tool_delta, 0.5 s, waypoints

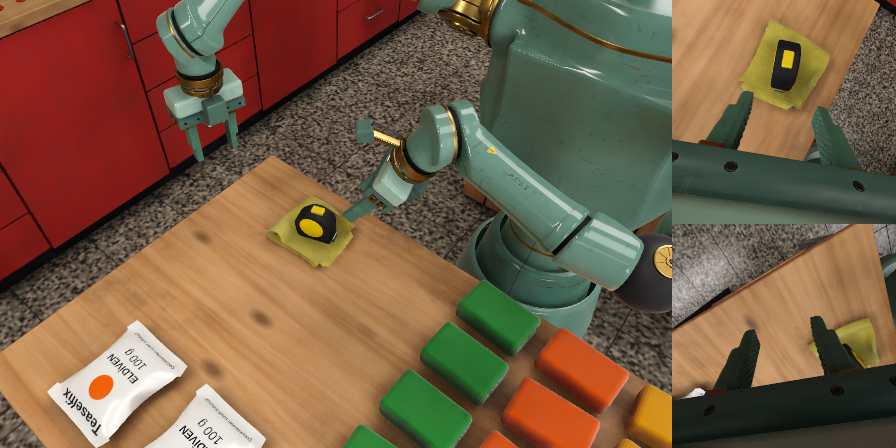R -201 601 700, 0 100 1, 83 0 56, 52. L 40 625 599, -52 83 22, 40 0 92, 60. Camera 750, 0 75 66, 100 0 0

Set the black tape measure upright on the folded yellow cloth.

R500500500 L489500464500499500500
